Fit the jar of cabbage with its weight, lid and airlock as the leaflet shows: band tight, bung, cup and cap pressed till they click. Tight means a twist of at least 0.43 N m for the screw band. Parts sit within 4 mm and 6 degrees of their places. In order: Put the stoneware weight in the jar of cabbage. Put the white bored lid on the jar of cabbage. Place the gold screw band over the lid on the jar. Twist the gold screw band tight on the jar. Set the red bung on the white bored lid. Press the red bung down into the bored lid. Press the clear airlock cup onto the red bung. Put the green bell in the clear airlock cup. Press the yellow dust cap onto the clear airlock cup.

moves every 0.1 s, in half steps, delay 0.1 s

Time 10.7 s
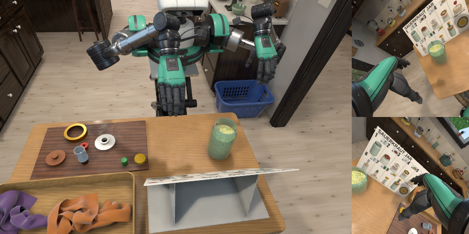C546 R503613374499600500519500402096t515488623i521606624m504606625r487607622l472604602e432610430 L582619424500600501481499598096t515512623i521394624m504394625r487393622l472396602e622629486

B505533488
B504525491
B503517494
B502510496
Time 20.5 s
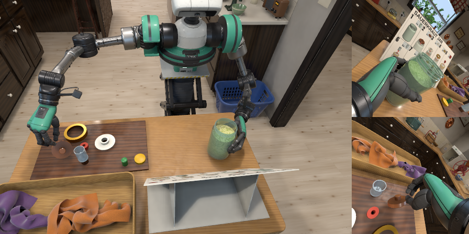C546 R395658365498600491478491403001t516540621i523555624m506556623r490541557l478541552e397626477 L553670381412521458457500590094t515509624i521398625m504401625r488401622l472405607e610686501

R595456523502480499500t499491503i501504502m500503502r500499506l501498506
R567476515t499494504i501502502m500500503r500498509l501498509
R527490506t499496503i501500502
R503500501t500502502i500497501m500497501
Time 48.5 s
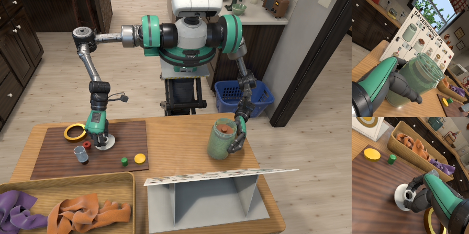C546 R429682385500600500490500401029t515524624i524567625m506568626r490540562l479539556e394624485 L553670381412521458457500590096t515512623i521397625m504402625r488402622l472406607e610686501

R524418501500490500500
R543412499500486500500r500501497l500501498
R560416498500482500500
R577428497500480500500t501515496i499493498m500492497l500501498
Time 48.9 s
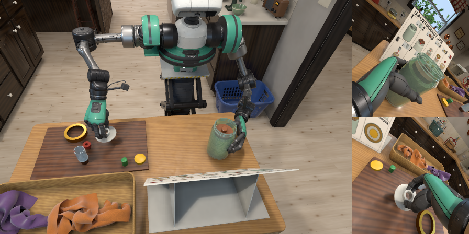C546 R434667385500600500496500400029t515524624i524567626m506567626r490540559l479539553e395623484 L553670381412521458457500590096t515512623i521397625m504402625r487402622l472406607e610686501

R588438497500480500500r499501498l500501499
R597450498500478500500e525516437
R601460496500476500500l500501499
R603464497500476500500
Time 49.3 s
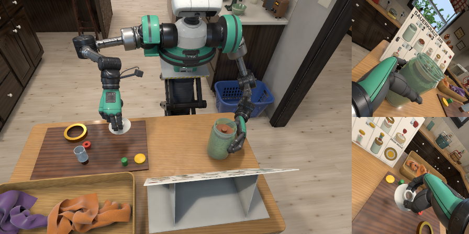C546 R452654384500600500511500401028t515524624i524567625m506567626r490541557l479541552e398627473 L553670381412521458457500590096t515512623i521397625m504402625r487402622l472406607e610686501

R603466497502476499500t500515497r500502499
R603466497500474500500
R602470495500474500500
R605474496499474498500
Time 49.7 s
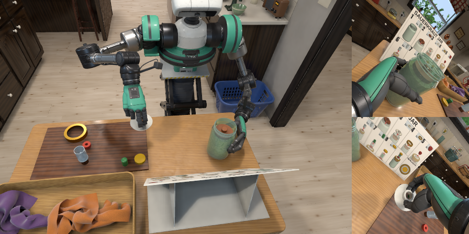C546 R474647383500600500529501404028t515524624i524567625m506567626r490543556l478541551e407630459 L553670381412521458457500590096t515512623i521397625m504402625r487402622l472406607e610686501

R605476496499474498500
R606478498500474500500
R606480498500476500500
R608482498499476498500
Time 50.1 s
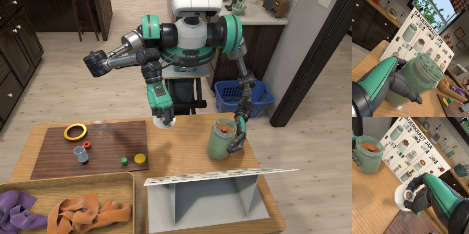C546 R496642382500600501546501411028t514524624i524567625m506567626r490543556l478541551e421630445 L553670381412521458457500590096t515512623i521397625m504402625r487402622l472406607e610686501

R608486498499478498500t502516496m499491497
R606488498499478498500t502518495i499493498
R606492498500480500500t502519495m499490496
R607492496497480499500
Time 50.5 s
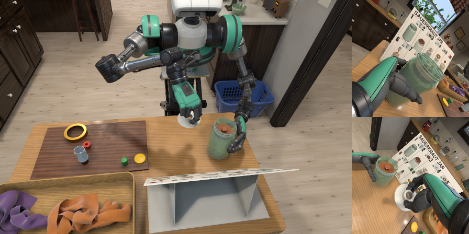C546 R518639381500600501560501420028t515524624i524567625m506567626r490543556l478541551e437628435 L553670381412521458457500590096t515512623i521397625m504402625r487402622l472406607e610686501

R608496498497482499500i499492498
R603500497499486498500
R597508498499488498500 Li500507502m499507500r501501500
R571516498
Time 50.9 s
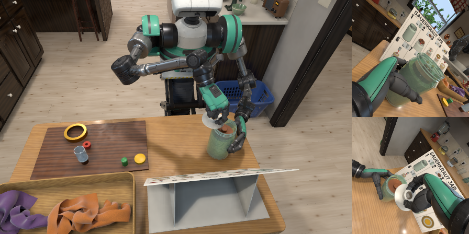C546 R541638380499600501570501429028t515524624i524567625m505567626r490543556l478541551e455625430 L553670381412521458457500590096t515512623i521397625m504402625r487402622l472406607e610686501

R542524497
R516516497
hold
R498500501
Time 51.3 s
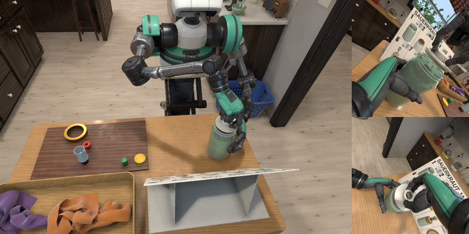C546 R552642380500600501572501431028t515524624i524567625m505567626r490543556l478541551e463625429 L553670381412521458457500590096t515512623i521397625m504402625r488402622l472406607e610686501

hold
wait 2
R499500503
R500502504
R500506504
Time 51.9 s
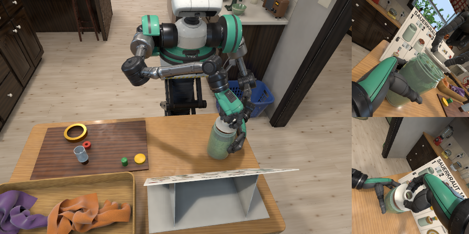C546 R552642380500600500572500431028t515524624i524567625m505567626r490543556l478541551e463626429 L553670381412521458457500590096t515512623i521397625m504402625r488402622l472406607e610686501

R499508503t500518496
R498510501
R498510501
R500512500
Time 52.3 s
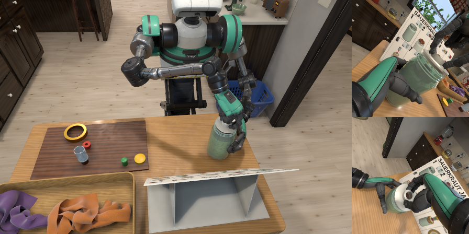C546 R552644381500600500572500431028t515524624i524567625m505567626r490543556l478541551e462627429 L553670381412521458457500590096t515512623i521397625m504402625r488402622l472406607e610686501

R500510500
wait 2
R498500501t501513497i499495499m500494498
Rt500504500i500499500m500498500
Rt500499500i500501500m500501500
Rt500498500i500501500m500501500
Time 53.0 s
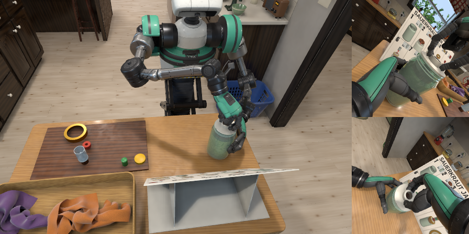C546 R552646380500600500572500431031t514522625i524568625m505568626r490543556l478541551e462628429 L553670381412521458457500590096t515512623i521397625m504402625r488402622l472406607e610686501

Rt500498500i500502500m500502500
R500496500t500498500i500502500m500502500
R500480500t500494500i500506500m500507500r500499502l500499501
R494462501t500499500i500502500m500503500r500498504l500500503
R469450504498504501500t501495500i500507500m500507500r500499503l500499503
R440450506500508500500t501492500i500510500m501510500r500499506l501498506
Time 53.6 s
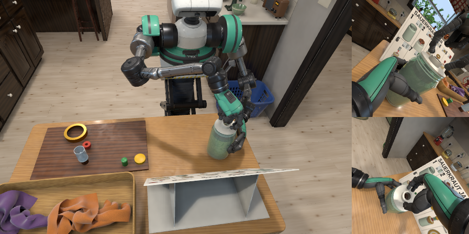C546 R551642381500600500572500431040t514518625i524572625m505574626r490542558l478541552e462626429 L553670381412521458457500590096t515512623i521397625m504402625r488402622l472406607e610686501

R413464509500512500500t501486500i500516500m501515500r500499505l500499503 Lt501482504i499506502m500508500r500502500
R397482509500516500500t500483500i500518500m501517500r500500504l500500503
R391496510500518500500t500482499i500516500m500517499r500500502l500500502
R391502510503520501500t500482498i500517499m500517499r500500502
